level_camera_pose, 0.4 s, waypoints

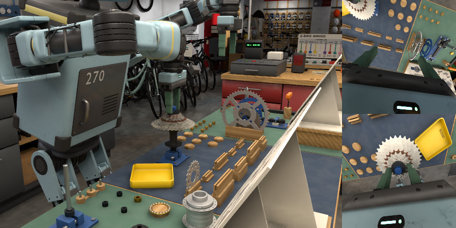R 5 266 1071, 0 100 0, -45 0 -89, 43. L 201 93 1209, 0 100 0, 45 0 89, 110. Camera 451, 0 26 97, 100 0 0
R501566518500600500455500411043 L550523552500600500545500589110

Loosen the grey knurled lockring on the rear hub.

R502569518500600500455500411043
